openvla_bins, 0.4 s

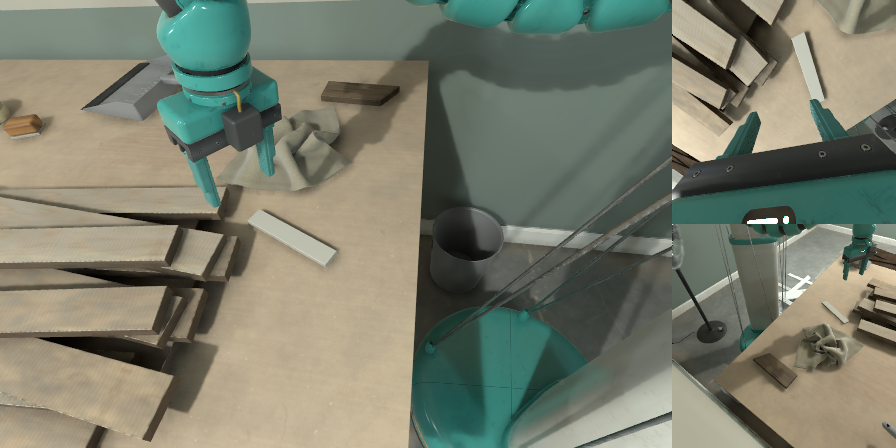R -119 -55 441, -3 63 77, 72 -52 46, 70. Camera 1318, -9 -61 -79

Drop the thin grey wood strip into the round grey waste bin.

161 99 138 130 91 119 162
